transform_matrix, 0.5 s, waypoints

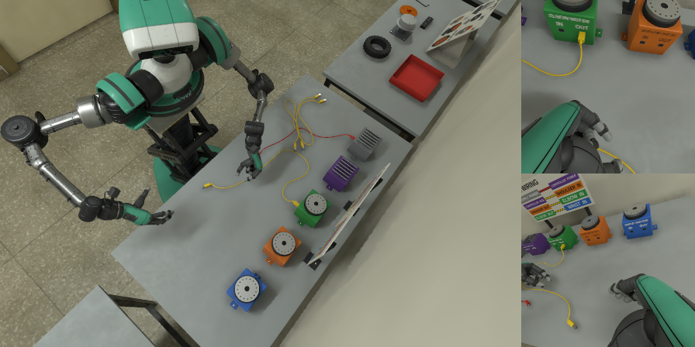R 328 -353 190, -14 81 -57, 96 -4 -29, 96, tips 15 -12 123, 21 106 124, 4 106 125, -13 107 122, -28 104 102. L 456 -46 97, -24 -67 -70, -80 -28 53, 14, tips 15 -27 124, 15 -68 126, 6 -44 74, -10 -40 66, -22 -40 59. Base. Camera 770 -452 1207, -22 38 -90, 77 64 9
right matrix: 0.261 0.955 -0.141 0.328 0.583 -0.039 0.812 -0.353 0.770 -0.294 -0.567 0.190; gripper: 0.096; thumb: 0.015 -0.012 0.123; index: 0.021 0.106 0.124; middle: 0.004 0.106 0.125; ring: -0.013 0.107 0.122; little: -0.028 0.104 0.102
left matrix: 0.552 -0.799 -0.239 0.456 -0.689 -0.276 -0.670 -0.046 0.469 0.534 -0.703 0.097; gripper: 0.014; thumb: 0.015 -0.027 0.124; index: 0.015 -0.068 0.126; middle: 0.006 -0.044 0.074; ring: -0.010 -0.040 0.066; little: -0.022 -0.040 0.059
base: 0.000 0.000 0.000

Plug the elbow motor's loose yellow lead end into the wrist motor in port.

right matrix: 0.260 0.955 -0.142 0.327 0.584 -0.039 0.811 -0.352 0.769 -0.294 -0.568 0.190
left matrix: -0.020 -0.968 -0.251 0.383 -0.826 0.158 -0.541 -0.104 0.563 0.197 -0.803 0.076; little: -0.021 -0.040 0.059
